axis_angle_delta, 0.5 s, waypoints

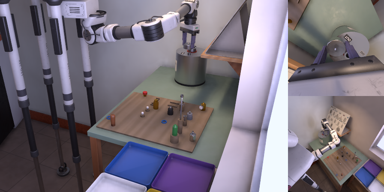R 728 170 256, -1 0 -100, -68 73 0, 57. Base. Camera 736 -1438 741, -14 88 -46, 99 16 0

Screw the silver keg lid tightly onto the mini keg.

position: 2.3 8.2 0.6; rotation: 0.04 -0.03 1.00 5.7; gripper: 4.3
base: 0.0 0.0 0.0
